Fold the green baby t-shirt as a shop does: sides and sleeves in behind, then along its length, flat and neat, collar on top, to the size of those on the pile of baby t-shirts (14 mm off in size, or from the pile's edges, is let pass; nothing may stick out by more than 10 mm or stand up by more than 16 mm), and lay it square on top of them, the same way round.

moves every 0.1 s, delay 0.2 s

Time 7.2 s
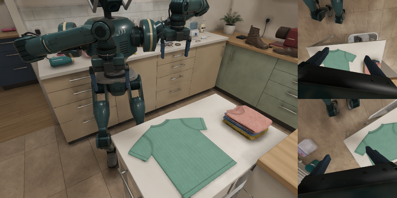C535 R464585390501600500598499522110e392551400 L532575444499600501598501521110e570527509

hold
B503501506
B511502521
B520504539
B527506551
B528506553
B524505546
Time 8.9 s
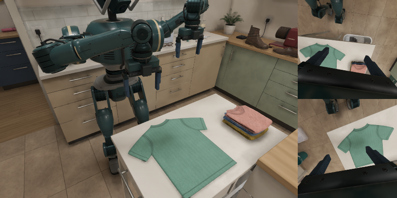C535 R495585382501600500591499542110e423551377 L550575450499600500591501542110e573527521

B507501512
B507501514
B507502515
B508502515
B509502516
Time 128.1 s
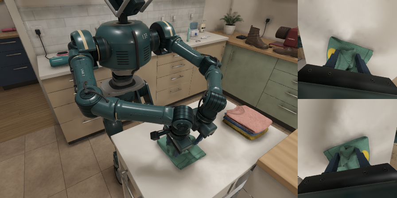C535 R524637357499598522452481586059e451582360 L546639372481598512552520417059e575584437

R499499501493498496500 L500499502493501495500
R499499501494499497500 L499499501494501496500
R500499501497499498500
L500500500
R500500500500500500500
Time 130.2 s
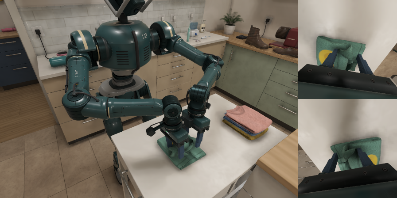C535 R527638353516599493450514585061e443582357 L547641367498598482550486415060e580586444

R505500493498500499500 L505500492498500499500
R505501493 L505500493
R505500492499500499500 L504500493499500499500
R504500491499500499496 L504499492498500499496
R504500492498500499500 L505500492
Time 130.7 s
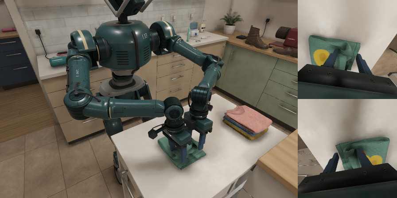C535 R529638350517598490450517585056e444582358 L549641364500598480550482415056e580586443

R505500493498500499500 L505500493
R505500493 L504500492499500499500
R505500492499500499496 L504500492498500499496
R504501492 L505501492
R504501493 L505501493
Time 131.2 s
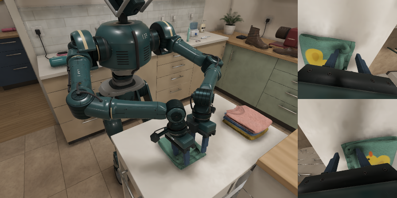C535 R531638346519597488450520584048e446582358 L552641359502597477549479416049e578585441

R505501493 L504500493
R505500493 L504500492
R505500492 L504500492
R504500492500500500496 L504500492500500500496
R504501493 L504500493
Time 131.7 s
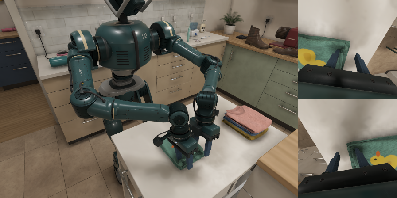C535 R534639342519597488451521584048e449582359 L554641355502597476549479416048e577585439

R504501494 L504501494
R504500494 L504501494
R504500494 L504500494
R504500494 L504500494
R503500494 L503501494
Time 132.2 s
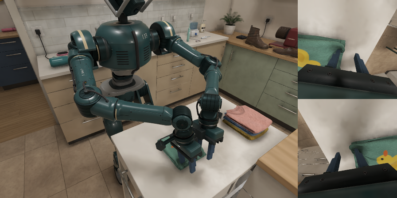C535 R536639338519597488450520584044e451581360 L556642352502597476549479416044e574585437

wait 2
R500500500
L501500500
hold
R502501498499500500500 L501500498
R503501496499500500496 L502500496500500500496
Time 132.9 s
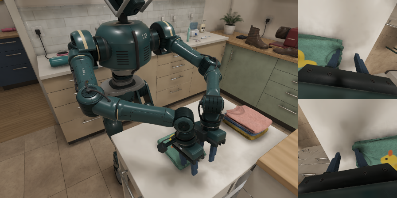C535 R537639336520597488450521584044e453581361 L557642350502597476549479416044e573584435

R503501495 L503501495
R503501495499500499500 L503502495
R504501495 L503501494499500499500
R504501494499500500495 L503500493499500499495
R505501493499500500500 L504501493
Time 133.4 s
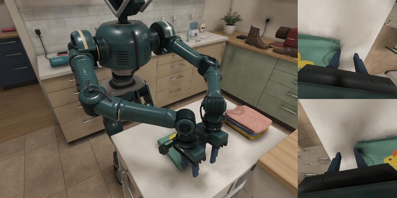C535 R538639334520597486451522584040e455581361 L559642348502597476549479416040e572584434

R504500493499500499500 L504501493
R504500493499500499500 L504500493499500499500
R504499493 L504499493
R504497494499500500500 L504497493
R504493494 L503493494
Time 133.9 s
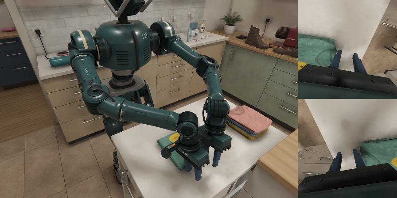C535 R540640331521597485451524584035e458581363 L561642344503597475549477416035e569584432

R503489496 L502489496
R502487497 L502486498
R500487499 L501486499
R499487501501500501500 L500487501501500501500
R498487503502501501500 L498487503
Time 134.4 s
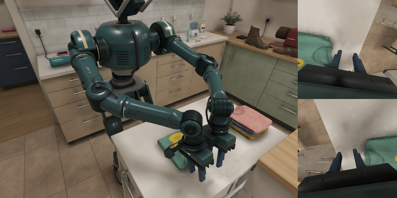C535 R542635328521596484451524584035e460579364 L562638342503597475549476416035e568581430

R498486504 L498487505501500501500
R496486505501500501500 L497487506502500501500
R496488505 L497488506
R498493504 L498493504
R499498502501500500500 L499498501
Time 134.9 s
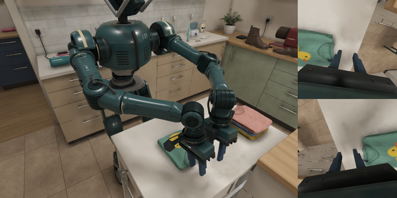C535 R541627330519597486451522584035e459575362 L561630343501597477550479416035e570577430

R500500500
hold
hold
R495500500500500500521 L498500502501500500531
R489499499 L495500503
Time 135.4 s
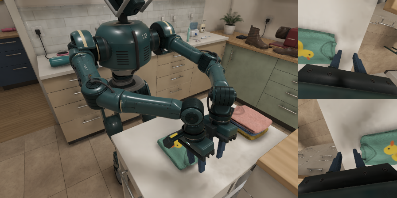C535 R540626330519597487451521584035e458574362 L561629344501597477549480416035e570577430

R484499499501499501500 L493500505502500500500
R481498499502499501500 L492501507502500500500
R478498500502499501500 L491502507503500500500
R475497500502499501500 L489502508503500501500
R472497501502499501500 L487502509503500501500
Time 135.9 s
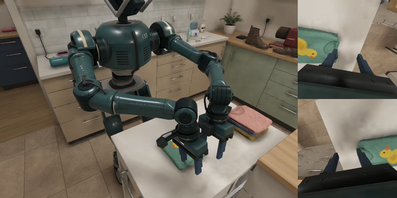C535 R534626330519598488450520584056e452575359 L558629346501598480549482415066e570577431

R471497502502499502500 L487503510503500501500
R469498504502499502500 L487503511504500500500
R469497505502499501500 L487503512504499500500
R468497507502499501500 L485503512504499501500
R468497509503498500500 L485504513504500501500
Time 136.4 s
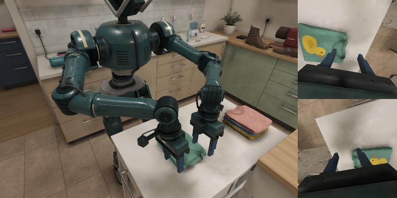C535 R519624332517598492448516584056e437575355 L551631351501599485550487414066e570578431

R467498510 L485504514504500500500
R467498511502499500500 L484504515504500500500
R468498513502498500500 L484505516504500500500
R469498513502498499500 L485505515504500500500
R470498514502499499500 L486506513504500500500
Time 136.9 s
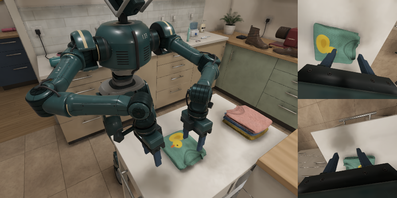C535 R502623337517598495446514583056e419575354 L543632358500600492550493414066e571580432

R471498515503499500500 L487506512503500500500
R474498515e474495505 L491507509503500500500
R476498514502499500500 L494509506503500500500
R479499514 L495512504
R481499513501499499500 L497514503
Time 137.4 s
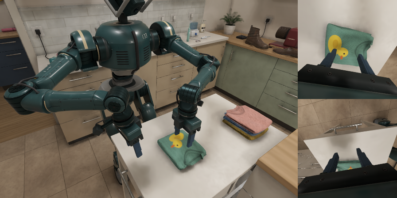C535 R485622346519598499444512582056e399574357 L536636365501600499551499414066e570583432

R485499511501499500500 L499514501
R489500508501499500500 L500512501
R494500504 L500508500
R498500501
hold
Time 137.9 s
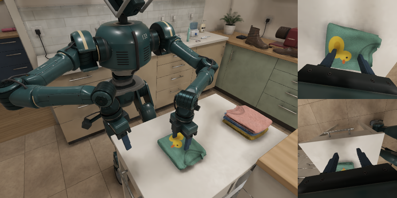C535 R477621351519598501443511581056e392574360 L535643367501600500550500414066e569586432

hold
L500500500
L500501500
L500502500
L500503500
L500503500
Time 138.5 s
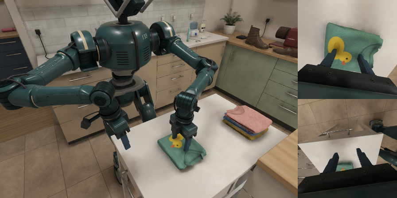C535 R477621351519598501443511581056e392574360 L535643367501600500550500414066e569586432

L500503500
L500503500
L500503500
L500503500
L500503500
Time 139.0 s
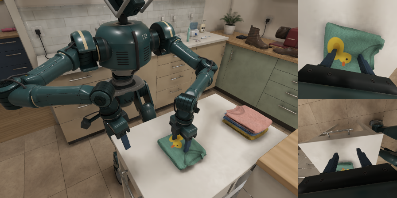C535 R477621351519598501443511581056e392574360 L535645367501600500550500414066e569587433

L500503500
L500503500
L500503500
L499503500
hold
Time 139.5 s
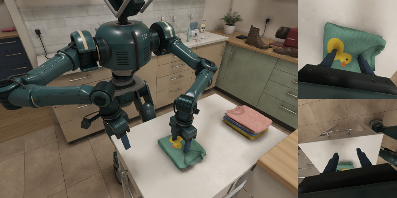C535 R477621351519598501443511581056e392574360 L535646367501600500550500414066e569587433

L500501500
L500501500500500501500
hold
hold
hold
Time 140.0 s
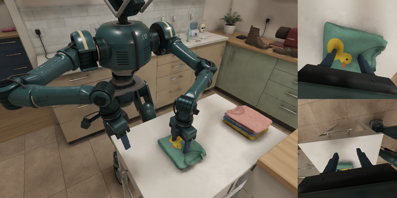C535 R477621351519598501443511581056e392574360 L535647367500600500551500414066e569588433

L500501500
hold
L500502500
hold
L500502501500502500500
L499502502500507500500
L498502503500512499500
L497501505500516499500
L497502506500519500500
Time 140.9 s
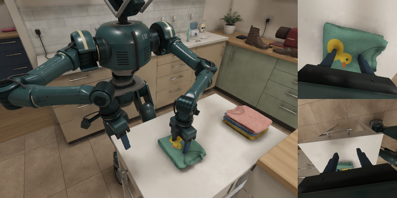C535 R477621351519598501443511581056e392574360 L535647367500600500545500411066e569588433

L497502506501520500500
L497502506501520500500
L496502506500520500500
L496502506500520500500
L497502506501520500500
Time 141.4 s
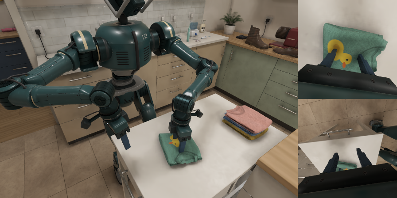C535 R477621351519598501443511581056e392574360 L533647369500600500516500401066e570587434

L497502507501520500500
R500500500 L497502507501520499500
L497502506500520499500
L496502506500520500500
L497502506501520500500
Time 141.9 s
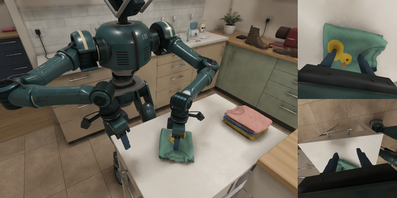C535 R477621351519598501443511581056e392574360 L532648372500600500480500402066e572586435

L497502506501520500500
L497502506501520500500
L497502506501519499500
L498502505501514499500
hold
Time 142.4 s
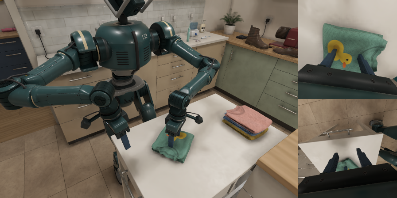C535 R477621351519598501443511581056e392574360 L530647375500600499447499415066e573585436

hold
hold
hold
L499502502501505500500
L498503504501513500500
L498503505501518500500
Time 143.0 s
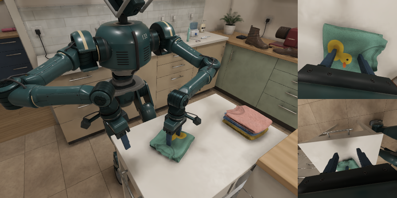C535 R477621351519598501443511581056e392574360 L529647376500600500437500423066e573585436

L498502505501519500500
L498502506501519500500
L497502506500519500500
L497502506500519499500
L497502506501519499500
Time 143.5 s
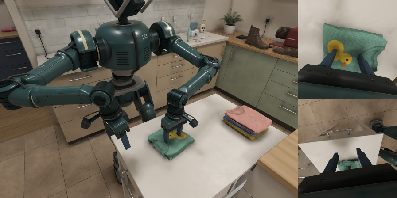C535 R477621351519598501443511581056e392574360 L528647378499600500415500447066e574584436

L497503506501519500500
L497502506501519500500
L497502506500519499500
L497502507500519499500
L497502507501519500500
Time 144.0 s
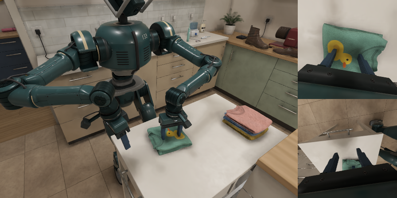C535 R477621351519598501443511581056e392574360 L527647380499600500403499475066e575583437

L497503507501519500500
L497503507501519499500
L496502508500519499500
L496502508500519499500
L496502508501519500500
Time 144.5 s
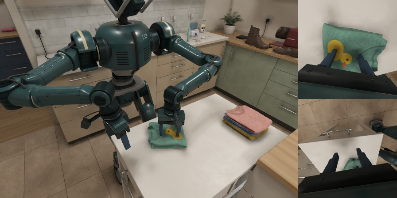C535 R477621351519598501443511581056e392574360 L525647383500600500400500509066e576582437

L496502508501519500500
L496502508500519499500
L496502508500519499500
L496502508501519499500
L496502509501519500500
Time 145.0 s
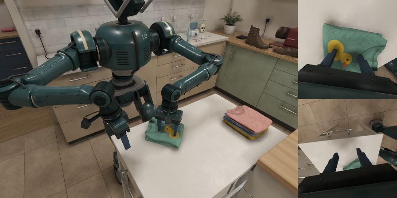C535 R477621351519598501443511581056e392574360 L523647387500600500409500542066e577581438

L495502509500519500500
L496502509500519499500
L496502509500519499500
L496502509500519499500
L495502510500519500500
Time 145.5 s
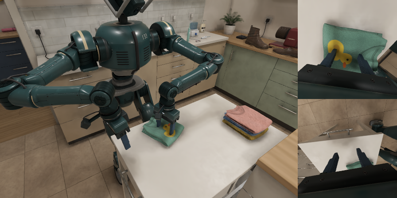C535 R477621351519598501443511581056e392574360 L520647391500600500428500570066e577580438

L496502508500515500500
hold
hold
hold
hold
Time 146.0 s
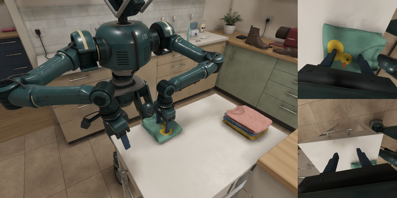C535 R477621351519598501443511581056e392574360 L518647395499600500450500586066e578580439

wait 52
L500502502501501499500
L498502504501502499500
L497502506500503499500
L496502508500504499500
L496502509500505499500
L495502509500505500500
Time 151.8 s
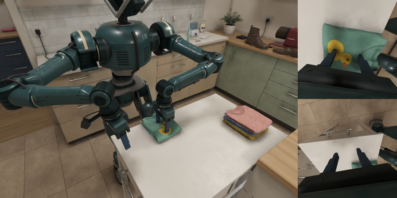C535 R477621351519598501443511581056e392574360 L518647396500600501452500588066e578580438

L495502509500504500500
L495502510
L496502509
L497502507
L498502505
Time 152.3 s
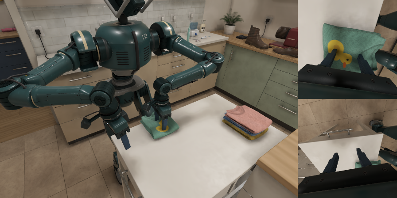C535 R477621351519598501443511581056e392574360 L515647400500600500458500591066e578580438

hold
hold
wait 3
R499500501500500500519 L500498501
R499500502 L500493501
R499500502 L500488501
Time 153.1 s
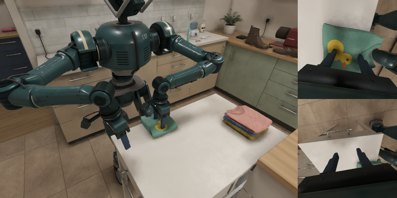C535 R477621351519598501443511581056e392574360 L514647402500600501458500591066e578580439

R498500503 L500485500
R497500504 L501482500499499500500
R497500504 L503479501498499500509
R498500505 L511475502497498501500
R498500505 L521473503497497501500
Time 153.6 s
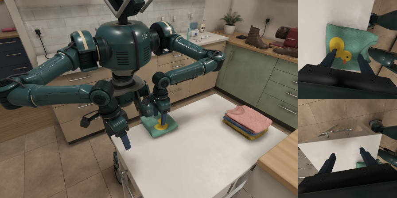C535 R476621353519598501443511581075e391574361 L514640403500600500457500590066e579577439

R497500505 L528473504496497501500
R496500505 L532475505496498501500
R497500505 L532479506496498501500
R498500504 L531483506496498501500
R498500504 L530486507497498501500
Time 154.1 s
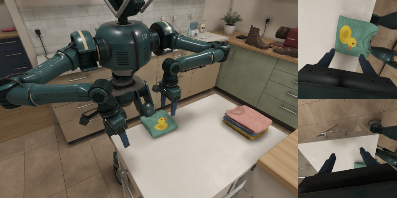C535 R474621356519598501443511581075e389573362 L526626404498600493453505588075e588569450

R498500504 L528488508497499501500
R498500503 L525491507498499500500e510494529
R498500502 L521494506498499500500e507494524
L513497504
hold
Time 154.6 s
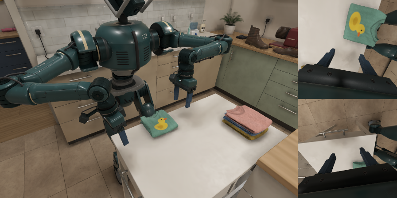C535 R473621358519598501443511581075e388573362 L542618408496599487451510586075e597565470

hold
hold
B499500500
B493501500
B480502499
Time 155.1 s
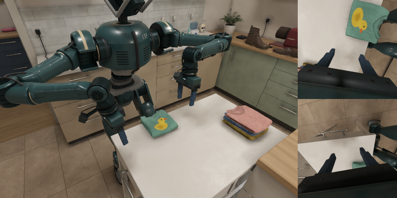C535 R473621358519598501443511581075e387573362 L544618409496599486450511586075e597565471

B465503498
B453504498
L499499501 B445505498
B440506497
B440506497
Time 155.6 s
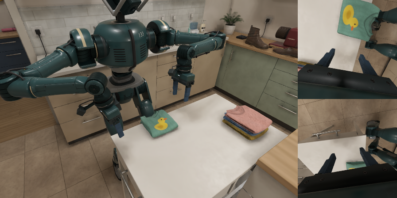C535 R465621372519598501443510581075e378573380 L537618423496599486451510586075e588565488

B442506498
B449505498
B460504498
R501501499501500500500 B473502499
B487501499
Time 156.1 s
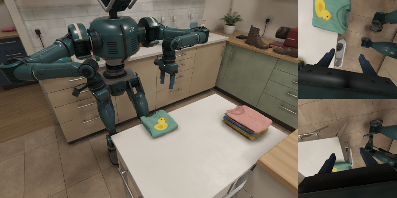C535 R452621398519598500444511582075e367573403 L524618448496599486451511587075e578565509

hold
hold
hold
hold
hold
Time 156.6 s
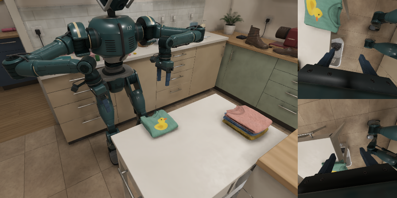C535 R449621404519598501444510582075e364573410 L521618454496599486452511587075e575565515

hold
hold
L499500500
L495502500500500503500
L488504499500501506500
L481506498499501510500
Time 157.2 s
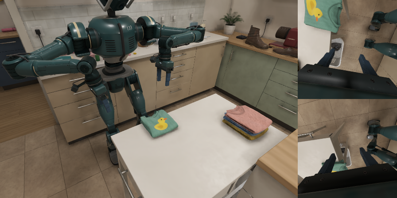C535 R449621404519598501444510582075e364573410 L521618454496599486452510587075e575565515

L472507498499501513500
L465508498499501517500
L459506498499501521500
L454503498499500525500e498518500
L450499497498499528500e497521501
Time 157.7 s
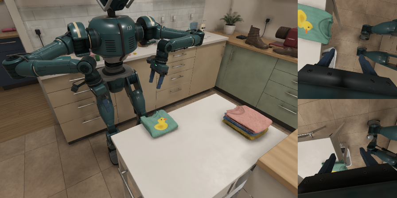C535 R449621404519598501444510582075e364573410 L507622453473595485452500588075e574570514

L448494495498497530500e496525501
L449488494499494533500e495526502
L451482492499491535500e494528504
L457476488500488536500e492531506
L464472484501486538500e491532508
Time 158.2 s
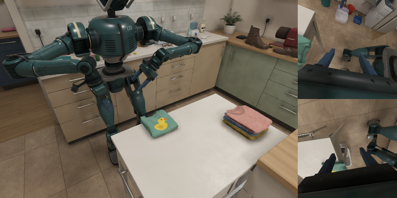C535 R449621404519598501444510582075e364573410 L478618450425563478452472583075e572585515

L475471480502482538500e489533510
L487472476503479537500e488533513
L499474473504476536500e487532514
L511482471506474534500e485532516
L522491471509472533500
